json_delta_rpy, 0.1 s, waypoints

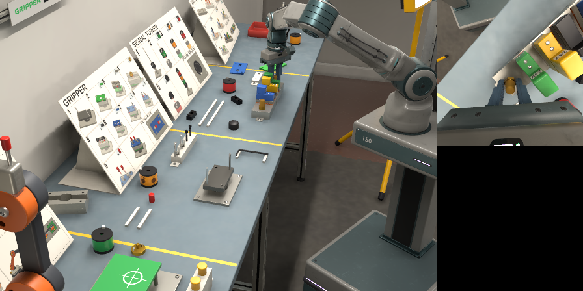R 145 -499 46, 0 0 -100, 99 -14 0, 24. Base. Camera 1655 761 899, -60 -62 -50, -72 70 0

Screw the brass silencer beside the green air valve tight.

{"arm": {"position": {"x": -0.9, "y": 0.8, "z": -0.9}, "rotation": {"roll": 0.3, "pitch": 0.1, "yaw": 0.2}, "grip": 0.30}, "base": {"forward": 0.1, "left": -0.1, "turn_left": 0.0}}
